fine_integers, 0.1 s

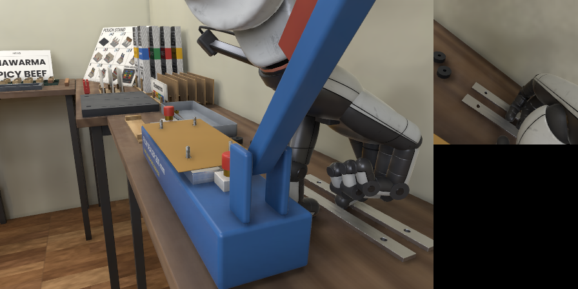R 675 -231 -1, 0 -1 -100, 100 1 0, 15, tips 24 41 154, 24 92 156, 9 62 105, -14 57 93, -30 55 85. Base. Camera 411 -507 205, 37 88 -31, 92 -39 0
67536,-23064,-127,22023,22339,-43,1529,2421,4064,15438,2439,9224,15602,895,6222,10508,-1390,5695,9339,-3012,5547,8497,0,0,0

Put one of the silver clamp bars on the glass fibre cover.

67382,-23124,-268,22030,22350,-60,1586,2417,4028,15449,2448,9335,15665,890,6228,10526,-1400,5722,9403,-2945,5561,8442,1,-5,-2
